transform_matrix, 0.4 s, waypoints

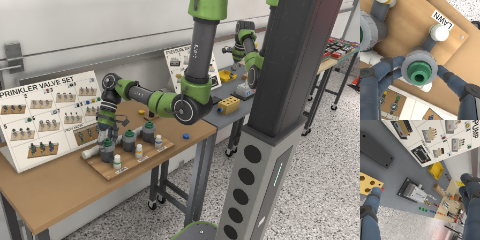R 388 -485 261, 53 -46 -71, 53 -47 71, 126, tips 0 -75 146, 12 74 147, -12 74 147. L 379 322 86, 0 0 -100, -46 89 0, 49, tips 0 34 145, 12 -32 147, -12 -34 147. Camera -432 893 792, 55 -67 -50, -73 -67 11
right matrix: 0.656 0.534 0.533 0.388 0.755 -0.466 -0.461 -0.485 0.002 0.705 -0.709 0.261; gripper: 0.126; thumb: 0.000 -0.075 0.146; index: 0.012 0.074 0.147; middle: -0.012 0.074 0.147
left matrix: -0.887 -0.462 -0.002 0.379 -0.462 0.887 -0.001 0.322 0.002 0.000 -1.000 0.086; gripper: 0.049; thumb: 0.000 0.034 0.145; index: 0.012 -0.032 0.147; middle: -0.012 -0.034 0.147

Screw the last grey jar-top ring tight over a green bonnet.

right matrix: 0.656 0.534 0.534 0.388 0.755 -0.467 -0.461 -0.486 0.003 0.705 -0.709 0.261
left matrix: -0.992 -0.125 0.004 0.380 -0.125 0.992 -0.003 0.322 -0.003 -0.003 -1.000 0.085; gripper: 0.035; thumb: 0.000 0.020 0.142; index: 0.012 -0.023 0.145; middle: -0.012 -0.022 0.145
